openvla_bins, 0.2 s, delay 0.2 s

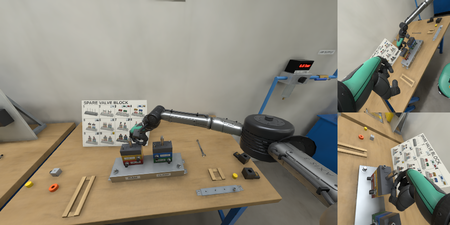R -144 157 587, 0 86 52, -88 -25 41, 0, tips 18 37 105, 19 59 107, 6 43 73, -9 40 65, -21 39 59. L -355 70 178, 0 85 52, -40 47 -78, 12, tips 17 -28 106, 17 -67 108, 6 -44 74, -10 -40 66, -21 -39 59. Base. Camera 600, 1 -85 -52

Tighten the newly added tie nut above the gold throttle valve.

129 128 128 127 186 164 0 128 128 128 128 128 128 128 128 127 128 128 127 128 129 127 128 128 128 128 128 128 33 128 128 128 128 128 128 128 128 128 128 128 128 128 128 128 128 128 128
